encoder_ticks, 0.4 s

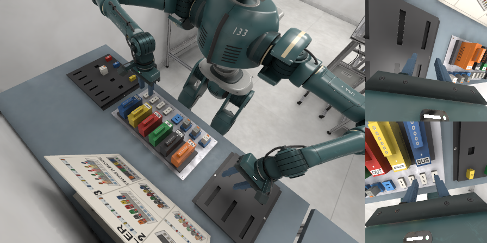R joints 96 44 -98 125 92 -85 80, 353 -138 80, 0 0 -100, 1 -100 0, 41. L joints 85 86 -93 118 -84 60 -149, 408 330 63, 26 -33 -91, 0 -94 34, 46. Torso joints 383. Base. Camera 689 271 668, -46 -29 -84, -66 74 11
3141,2549,937,3473,3090,1085,2963,41,3014,3030,993,3386,1088,2732,353,46,383,0,0,2048

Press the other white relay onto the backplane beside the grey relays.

3158,2753,917,3477,3087,1073,2769,39,3015,3030,993,3387,1088,2734,354,46,382,0,0,2048
